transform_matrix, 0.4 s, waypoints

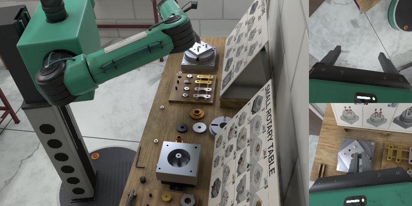R 565 213 153, 57 3 -82, 5 -100 0, 9. L 429 598 204, 0 0 -100, -87 -50 0, 102. Base. Camera 410 -1024 906, -5 74 -67, 99 -4 -12
right matrix: 0.822 0.051 0.568 0.565 0.043 -0.999 0.027 0.213 0.568 0.002 -0.823 0.153; gripper: 0.009
left matrix: 0.500 -0.866 0.003 0.429 -0.866 -0.500 -0.002 0.598 0.003 -0.001 -1.000 0.204; gripper: 0.102
base: 0.000 0.000 0.000

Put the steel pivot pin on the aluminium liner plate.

right matrix: 0.818 0.082 0.570 0.573 0.065 -0.997 0.050 0.242 0.572 -0.004 -0.820 0.116; gripper: 0.000
left matrix: 0.500 -0.866 0.003 0.428 -0.866 -0.500 -0.002 0.598 0.003 -0.001 -1.000 0.204
